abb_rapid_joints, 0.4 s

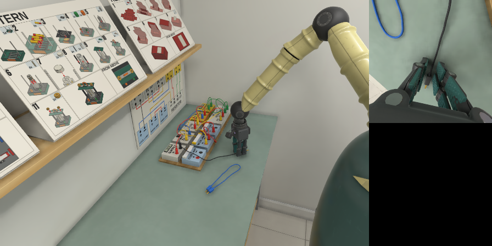R joints 132 21 16 109 128 38 -27, 702 -244 839, -2 -5 -100, 93 -37 0, 22. Torso joints 599. Base. Camera 14 616 1647, 69 -52 -51, -63 -77 -6
MoveAbsJ [132.0,21.2,16.4,109.0,128.5,38.2,-27.3], vmax, fine, tool0;
g_MoveTo 22.4;
Set_torso [598.7];
Set_base [0.0,0.0,0.0];

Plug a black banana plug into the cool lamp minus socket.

g_MoveTo 0.3;
Set_base [0.0,0.1,0.0];
